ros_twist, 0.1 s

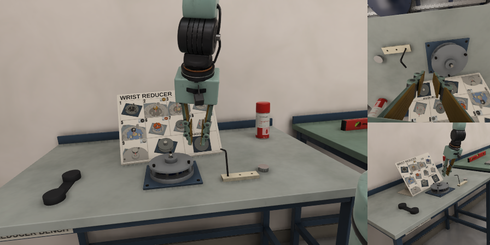R 331 -491 130, -1 -42 -91, 97 -23 10, 30. Base. Camera 428 221 367, -8 -97 -25, -99 9 -6

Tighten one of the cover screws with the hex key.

twist: {linear: {x: -0.012, y: -0.050, z: 0.005}, angular: {x: 0.50, y: -0.33, z: 0.06}}
gripper: {position: 0.030}
cmd_vel: {linear: {x: 0.000, y: 0.000}, angular: {z: 0.00}}
